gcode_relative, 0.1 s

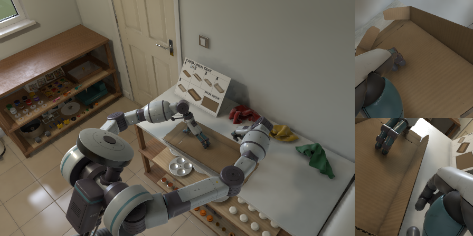R 940 -178 834, 0 0 -100, -4 100 0, 19, tips 24 31 133, 25 86 135, 8 54 93. L 779 77 797, 1 -2 -100, 2 100 -2, 119, tips 21 45 130, 30 -159 130, 6 -160 132. Base. Camera -144 -809 2293, 47 53 -71, 71 -70 -6

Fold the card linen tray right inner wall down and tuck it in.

T1 G91 G1 X0.0 Y0.0 Z0.0 A0.0 B0.0 C0.0 S18.9
T2 G91 G1 X0.1 Y0.3 Z1.6
